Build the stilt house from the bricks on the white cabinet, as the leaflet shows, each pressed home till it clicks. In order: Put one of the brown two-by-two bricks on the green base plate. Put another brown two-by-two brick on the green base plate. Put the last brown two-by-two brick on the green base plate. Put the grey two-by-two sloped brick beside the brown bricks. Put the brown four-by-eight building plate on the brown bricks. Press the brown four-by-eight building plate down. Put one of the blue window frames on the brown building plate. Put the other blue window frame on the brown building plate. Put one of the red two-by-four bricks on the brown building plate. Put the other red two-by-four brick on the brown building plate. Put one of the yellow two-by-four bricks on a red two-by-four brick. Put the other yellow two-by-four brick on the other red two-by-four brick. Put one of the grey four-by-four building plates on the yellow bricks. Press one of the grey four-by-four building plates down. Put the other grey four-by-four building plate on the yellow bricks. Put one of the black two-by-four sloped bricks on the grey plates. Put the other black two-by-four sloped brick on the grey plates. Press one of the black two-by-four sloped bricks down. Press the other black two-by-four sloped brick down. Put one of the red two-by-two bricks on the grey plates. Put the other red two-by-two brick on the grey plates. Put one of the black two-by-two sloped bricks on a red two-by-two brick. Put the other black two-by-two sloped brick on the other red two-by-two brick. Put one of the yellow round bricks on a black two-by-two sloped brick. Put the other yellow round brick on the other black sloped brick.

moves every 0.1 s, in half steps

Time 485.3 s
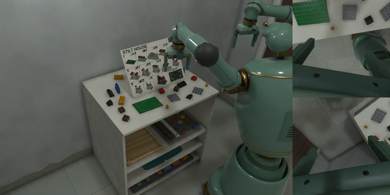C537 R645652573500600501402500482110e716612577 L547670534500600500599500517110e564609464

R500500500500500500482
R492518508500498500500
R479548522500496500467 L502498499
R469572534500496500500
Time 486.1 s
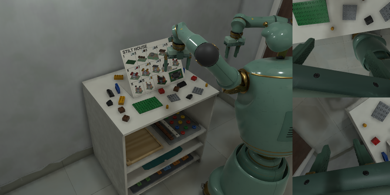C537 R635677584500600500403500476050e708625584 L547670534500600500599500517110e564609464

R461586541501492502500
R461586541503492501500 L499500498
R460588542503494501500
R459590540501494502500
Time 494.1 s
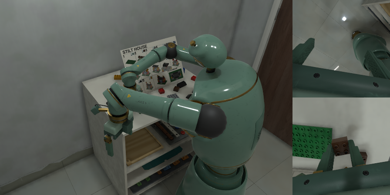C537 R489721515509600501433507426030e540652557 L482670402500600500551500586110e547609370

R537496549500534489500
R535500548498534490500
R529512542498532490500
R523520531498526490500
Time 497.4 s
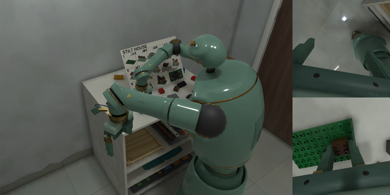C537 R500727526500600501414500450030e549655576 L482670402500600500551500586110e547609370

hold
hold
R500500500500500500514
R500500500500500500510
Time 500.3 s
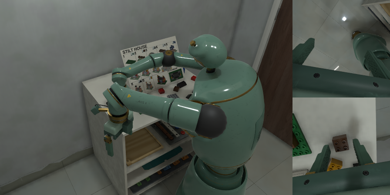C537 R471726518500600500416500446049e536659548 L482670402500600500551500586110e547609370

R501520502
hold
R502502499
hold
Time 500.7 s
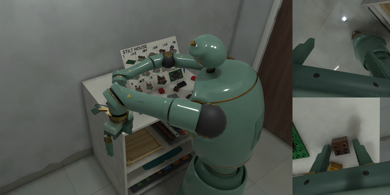C537 R471729518500600500416500446049e536661548 L482670402500600500551500586110e547609370

R501500502501498502460
R500498500501498502460
R500498500500500500465
hold
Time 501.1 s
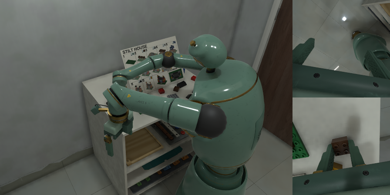C537 R471729518499600501416499446030e536661548 L482670402500600500551500586110e547609370

hold
hold
R520474506501500502500
R544450515502500505500
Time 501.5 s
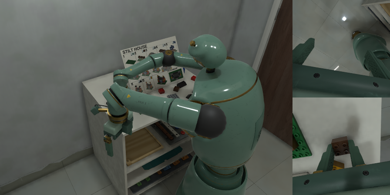C537 R473726519498600501416499446030e537660550 L482670402501600500551500586110e547609370

R571448527501502508500
R593464533501502508500
R604478537501502508500
R607482538501502508500e561478593
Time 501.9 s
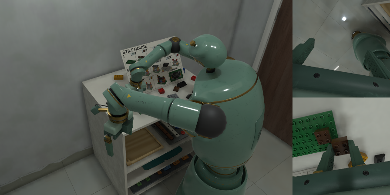C537 R489719525491600503416494447030e547650571 L482670402500600500551500586110e547609370

R607482538501504508500e567482586
R607482538503504507500e569482577
R604486537503502507500
R599490535503502507500
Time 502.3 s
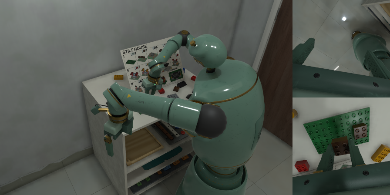C537 R513716533483598505415488448030e561647588 L482670402500600500551500586110e547609370

R578504529502502505500
R555516521502502504500
R529514511
R511506504501500502500
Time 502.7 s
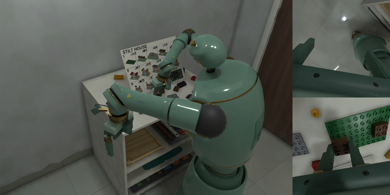C537 R523718537481598506415486449030e570647594 L482670402500600500551500586110e547609370

R502500499
hold
R500500500
R497512499
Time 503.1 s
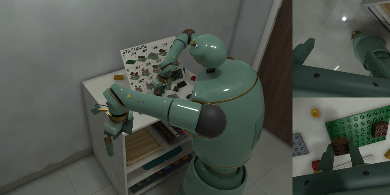C537 R523719537480598506415486449030e570647594 L482670402500600500551500586110e547609370

R495526498500502500500
R493530499
R494526501
R496518502
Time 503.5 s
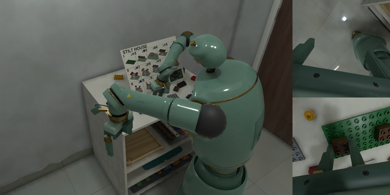C537 R522725537481598506415486450030e568651594 L482670402500600500551500586110e547609370

R500512500
R500506500
R499502498
R497500499
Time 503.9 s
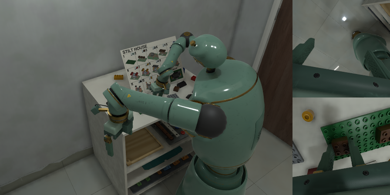C537 R521726537480598506415486449030e567652594 L482670402500600500551500586110e547609370

R495500498
R494500501
R493500503
R494500505498500495500
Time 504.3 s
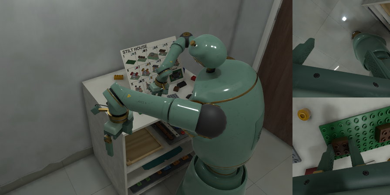C537 R520726537481598506415486449030e567652593 L482670402500600500551500586110e547609370

R495502502495500489500
R496504502495500485500
R498506501496500480500
R498508501496500480500
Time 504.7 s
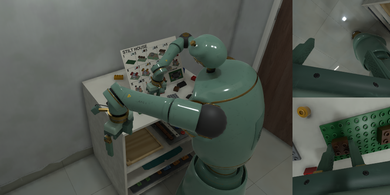C537 R519727538493600502414495450030e565652592 L482670402500600500551500586110e547609370

R500512500497500484500
R500516500498500490500
R501516502
R501514502
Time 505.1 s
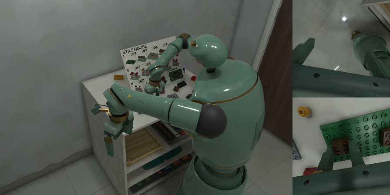C537 R519727538499600501414500450030e564653591 L482670402500600500551500586110e547609370

hold
R501506502
R503498501
R502496499
hold
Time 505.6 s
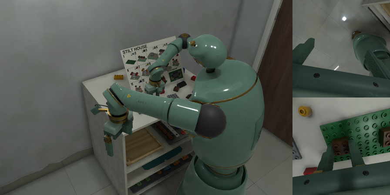C537 R519727538499600501414500450030e564653591 L482670402501600500551500586110e547609370

hold
R500498500
R500500500500500500514
R500498500500500500510
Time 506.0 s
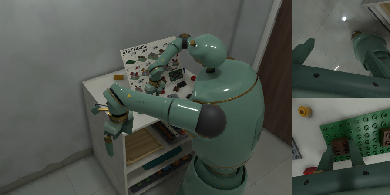C537 R519727538499600501414500450038e564653591 L482670402500600500551500586110e547609370

hold
hold
hold
hold
R507472506500506500500
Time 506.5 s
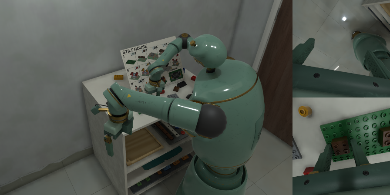C537 R519727538499600501414500450040e564653591 L482670402500600500551500586110e547609370

R515448513500514500500
R530452528500524500500
R544476540500532500509
R552490547500536500500
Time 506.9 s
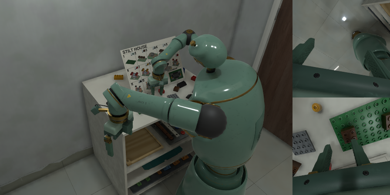C537 R523719542499600501408500461043e571648596 L482670402500600500551500586110e547609370

R554494548500538500500
R554496548500538500500
R554498548499538498500
R554498548501536497500
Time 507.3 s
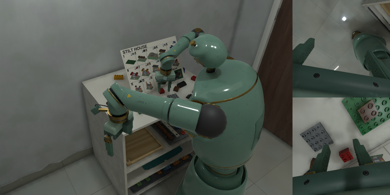C537 R536718553499600500400499491049e586650603 L482670402500600500551500586110e547609370

R554498548502536499500
R553498546500538500500
R553498546500538500500
R554500548501536497500
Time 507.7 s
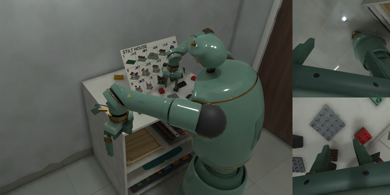C537 R547718563499600500402499518049e603652608 L482670402500600500551500586110e547609370

R552504547501536497500
R544516540500532500500
R533526529500526500500
R520520515502516499500
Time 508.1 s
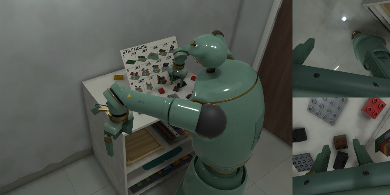C537 R556720571499600500407499538049e617655609 L482670402500600500551500586110e547609370

R507506506502506499500
hold
hold
R500520500
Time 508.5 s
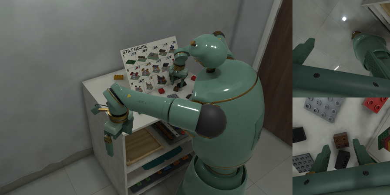C537 R557722572500600501409499542049e618656609 L482670402500600500551500586110e547609370

R499538503
R499536503
R501520502
R502508499
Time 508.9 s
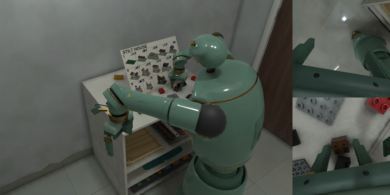C537 R557728572500600501409500542049e617658609 L482670402500600500551500586110e547609370

hold
hold
R500500500500500500460
R500500500500500500460
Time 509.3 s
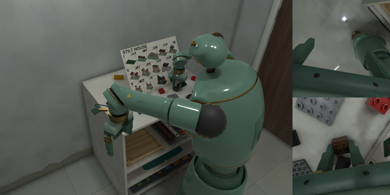C537 R557729572500600501409500542031e617659609 L482670402500600500551500586110e547609370

R500498500500500500469
hold
hold
R502500499
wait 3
R485474487500506500500
R469452470503514501500
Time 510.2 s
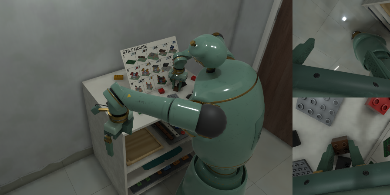C537 R557728572500600501410500543030e616658609 L482670402500600500551500586110e547609370

R445452450507520501500e410468494
R430470437508524503500e381472483
R421480430508526503500
R420484428508528503500
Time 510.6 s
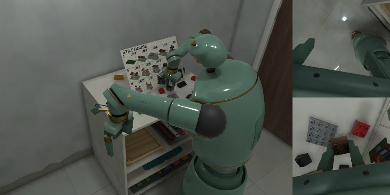C537 R542719560500600507419496558030e593652606 L482670402500600500551500586110e547609370

R420486428508528503500
R422486428509528500500
R423486429509528500500
R420486428509526500500
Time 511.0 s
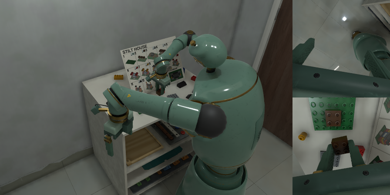C537 R528717546502599512430492571030e568650594 L482670402500600500551500586110e547609370

R421490430507526501500
R427494434507526501500
R444508448507520501500
R463520466505514502500
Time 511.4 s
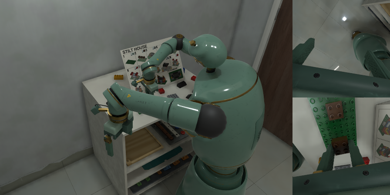C537 R511716531505598518446487583030e552650578 L482670402500600500551500586110e547609370

R482518484503508501500
hold
hold
hold
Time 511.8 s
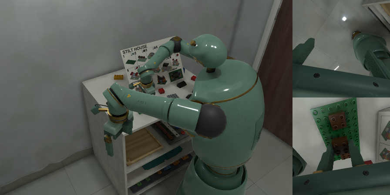C537 R509718529506598519449486585030e549651575 L482670402500600500551500586110e547609370

R499512503
R500524504501502502500
R501530506
R502526505
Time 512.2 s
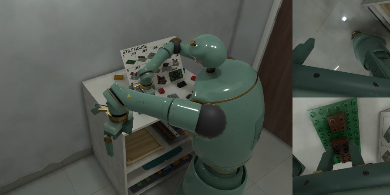C537 R509721530505598520449486585030e549654576 L482670402500600500551500586110e547609370

R502518504
R501512502
R501506502
R503502501
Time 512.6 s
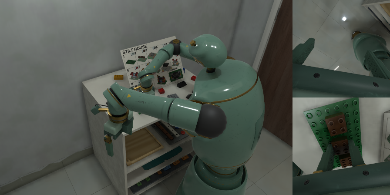C537 R509725531505598520449486585030e549656576 L482670402500600500551500586110e547609370

R505500502
R506500504
R503500507
R500500509498500501500
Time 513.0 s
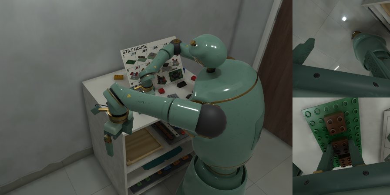C537 R509726531505598520449486585030e550656577 L482670402500600500551500586110e547609370

R500502509494500501500
R502504505490500502500
R502506505485500505500
R502506504478500505500
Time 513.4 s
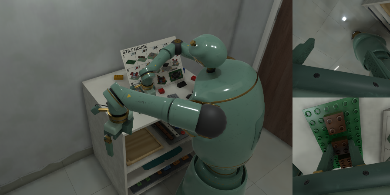C537 R509726533504599514450489586030e553658581 L482670402500600500551500586110e547609370

R502508504478500505500
R501512502485500505500
R503516501492500501500
R503518501
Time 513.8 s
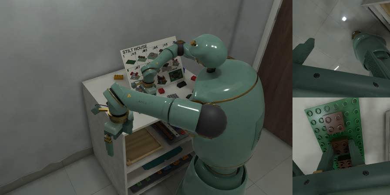C537 R509727533500600501450499586030e557662586 L482670402500600500551500586110e547609370

hold
R502516499500500500500
R502508499
R502500499
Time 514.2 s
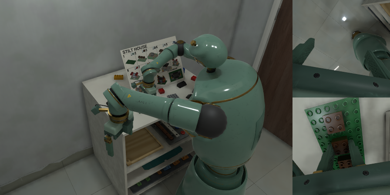C537 R509727533500600501450499586030e558662586 L482670402500600500551500586110e546609370

R502498499
hold
hold
hold
R502498499500500500515
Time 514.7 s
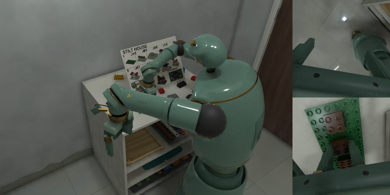C537 R509727533500600501450500586030e558662586 L482670402500600500551500586110e547609370

R502498499500500500510
hold
hold
hold
hold
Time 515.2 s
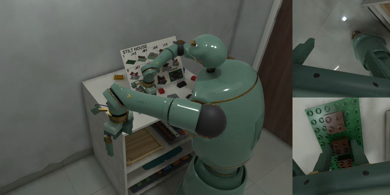C537 R510727533500600501450500586040e558662586 L482670402500600500551500586110e547609370

R513468510
R529438520
R554434537499498503500
R574450548497496503509
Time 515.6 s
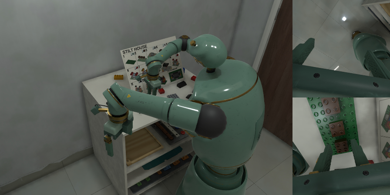C537 R515717537499600500449499586040e563656591 L482670402500600500551500586110e547609370

R584460557497494503500
R587464558497496503500
R590466559497496503500
R591468558497496503500
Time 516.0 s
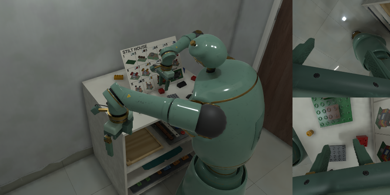C537 R533710549495600498447499584049e585653603 L482670402500600500551500586110e547609370

R590468559496496502500
R587468558496496502500
R588466559497494503500
R589468561497494503500
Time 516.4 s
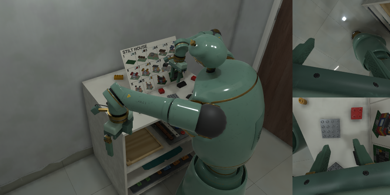C537 R551703561492600495444499583049e612653609 L482670402500600500551500586110e547609370

R585472567
R577478575498496501500
R564484585497496503500
R556492596497496503500
